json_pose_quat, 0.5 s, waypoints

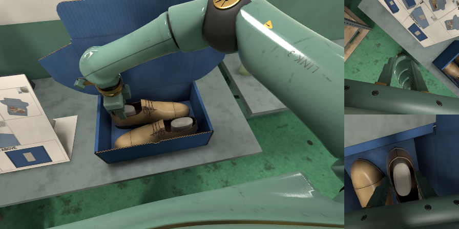R 464 93 96, 10 0 -100, 99 -2 10, 53. L 235 456 357, 17 1 -99, 49 -87 8, 30. Base. Head -12 57. Camera 121 -14 551, 53 -11 -84, -20 -98 0
{"right": {"position": [0.464, 0.093, 0.096], "rotation": [0.033, 0.715, 0.698, 0.036], "gripper": 0.053}, "left": {"position": [0.235, 0.456, 0.357], "rotation": [0.017, 0.964, 0.253, 0.084], "gripper": 0.030}, "base": [0.000, 0.000, 0.000], "head": [-0.202, 1.000]}

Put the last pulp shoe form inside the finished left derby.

{"right": {"position": [0.464, 0.089, 0.096], "rotation": [0.019, 0.750, 0.661, 0.019], "gripper": 0.049}, "left": {"rotation": [0.017, 0.964, 0.253, 0.082]}, "base": [0.000, 0.000, -0.001], "head": [-0.205, 0.998]}
